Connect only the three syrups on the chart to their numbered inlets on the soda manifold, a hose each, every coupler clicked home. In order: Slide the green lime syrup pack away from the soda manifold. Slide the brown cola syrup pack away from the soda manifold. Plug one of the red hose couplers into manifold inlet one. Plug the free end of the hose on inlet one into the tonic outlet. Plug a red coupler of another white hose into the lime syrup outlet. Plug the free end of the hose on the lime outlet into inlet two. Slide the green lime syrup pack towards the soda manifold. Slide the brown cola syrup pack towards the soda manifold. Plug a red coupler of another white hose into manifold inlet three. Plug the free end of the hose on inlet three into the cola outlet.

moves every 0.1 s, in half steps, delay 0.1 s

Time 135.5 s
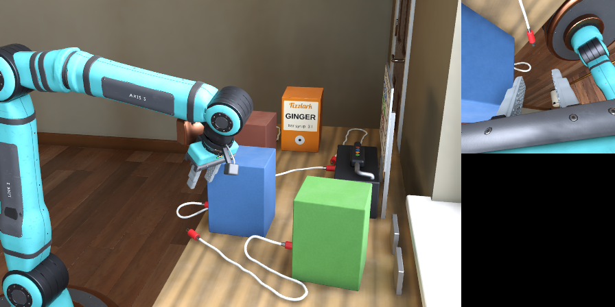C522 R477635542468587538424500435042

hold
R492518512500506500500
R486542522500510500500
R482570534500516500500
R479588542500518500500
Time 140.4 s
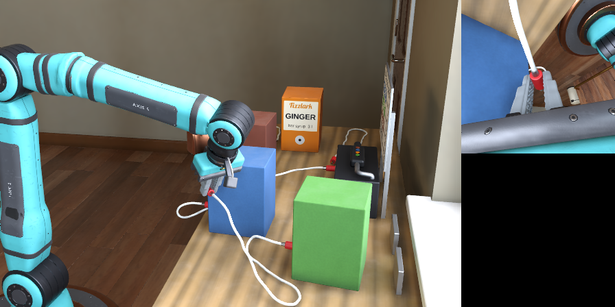C522 R484641544475587543414500450016

R632424467499536502500
R643434490496552503500
R647448511496566503500
R648470533497576503500
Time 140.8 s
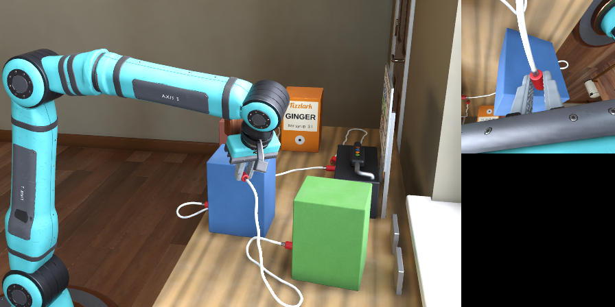C522 R506629539483587546405498469016

R639492551497582503500
R622510573497584504500
R606520593498586504500
R587526614500586504500
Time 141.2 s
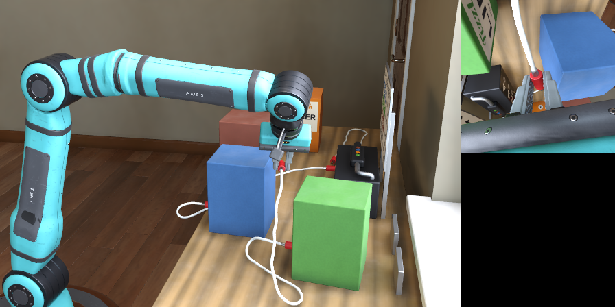C522 R529628547501588548401494513016

R576528628501586504500
R567530636501586502500
R563532641502586504500
R560532642502586503500
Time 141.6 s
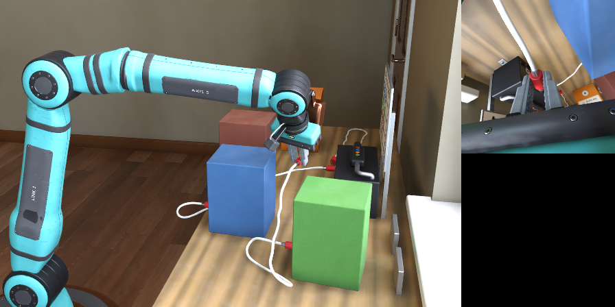C522 R542633567520589542419491557016

R557534641504586502500
R558534641504586501500
R556534641504586501500
R556534637506584501500
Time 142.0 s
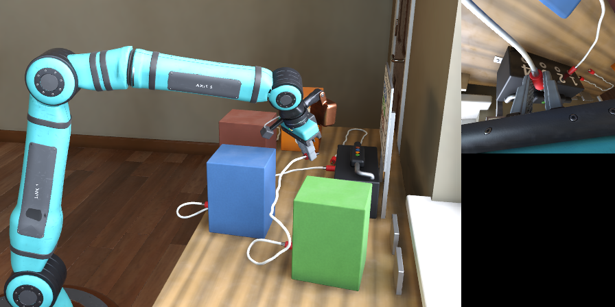C522 R552639589535589530455488589016

R553536634506582501500
R548534625506576500500
R543536615506570501500
R534538592504556500500
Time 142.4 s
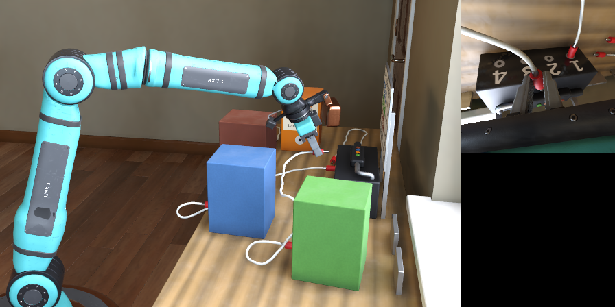C522 R560644608543589516494485599016

R524548567504542500500
R513564539
R503578518
R499584504
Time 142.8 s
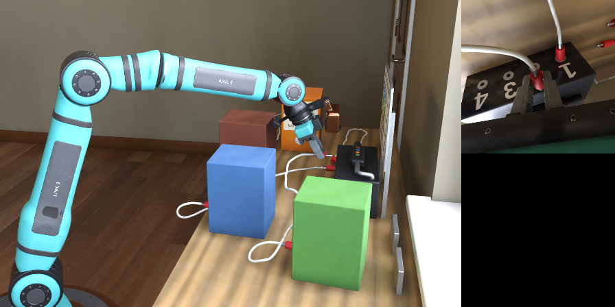C522 R565654622546589505521483596016

R498580498500502500500
R498566498
R498548498
R498526498
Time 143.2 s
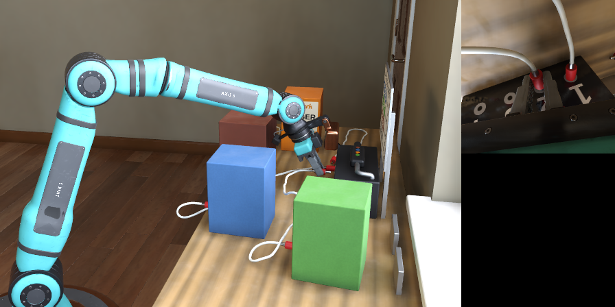C522 R565665622546589505522483596016

hold
hold
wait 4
R497496497
hold
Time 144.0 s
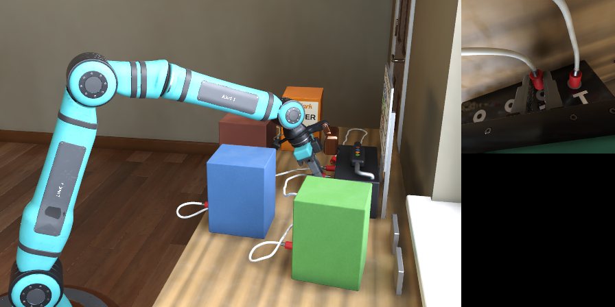C522 R565669622546589505522483596016

hold
R500496498
hold
hold
hold
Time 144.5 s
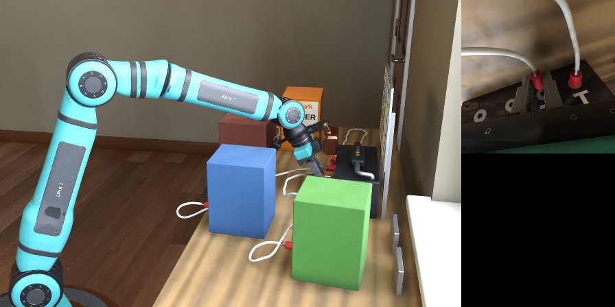C522 R565669622546589505522483596016

R498496499
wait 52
R505496497
R513496493
R521496491
R521496493
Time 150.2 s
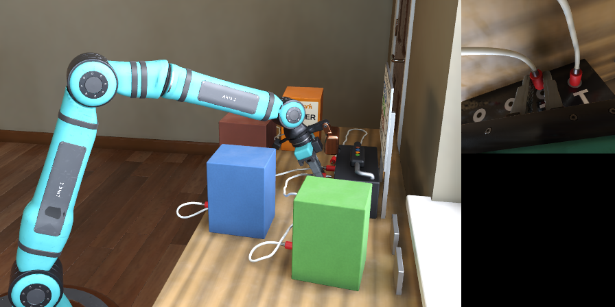C522 R565669621546589505522483596016

R521496493
R521496493
R523498493
R525498492
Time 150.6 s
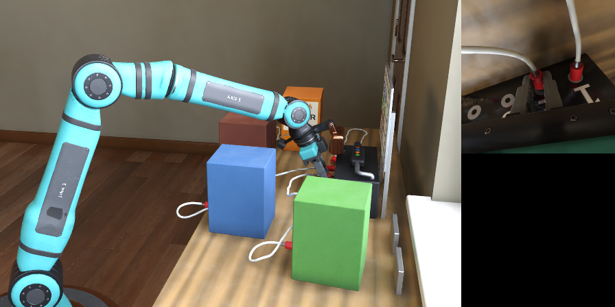C522 R569668620546589505522483596016

R521498493
R517498494
hold
hold
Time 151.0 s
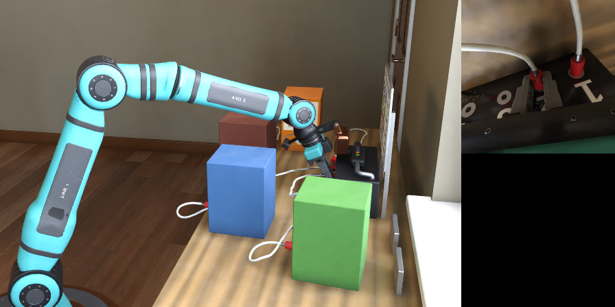C522 R572669620545589505522484596016

R501498498
R498498499
R496498499
hold
hold
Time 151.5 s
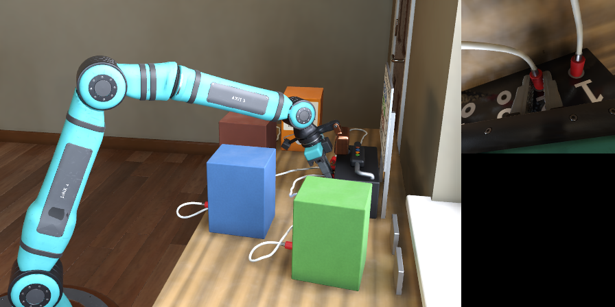C522 R572669620546589505522483596016

R501498496
R505498495500500500517
hold
R503498497
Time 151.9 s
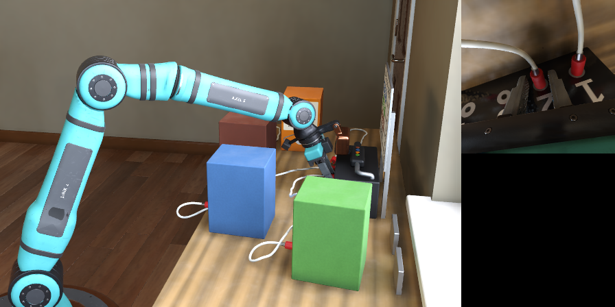C522 R572669619546589505522483596033

hold
R496496501
R486488501
R474476502
R463458500
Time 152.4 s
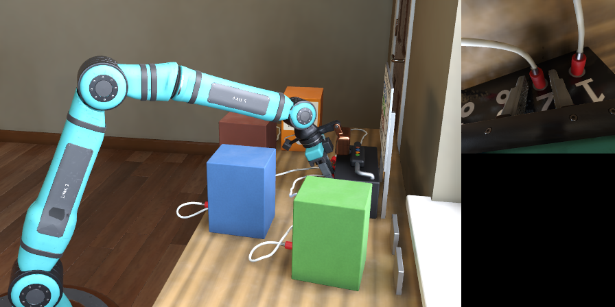C522 R572669619546589505522483596033

R459444499
R460434497
R466432495
R476448495
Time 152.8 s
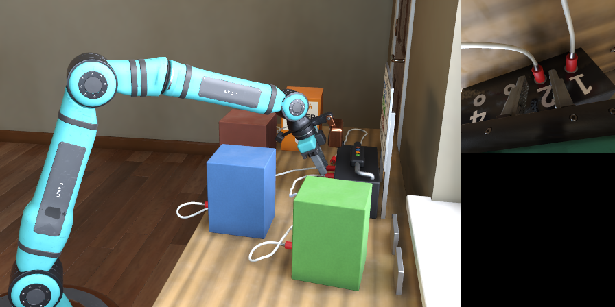C522 R566661620546589505522483596033

R487470497
hold
hold
hold
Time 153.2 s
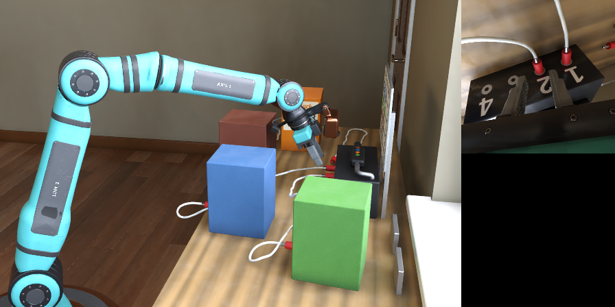C522 R564655619546589505522483596033

R496476474500508502540
R492456448499518504540
R488436413500530508540
R483430389499540511526
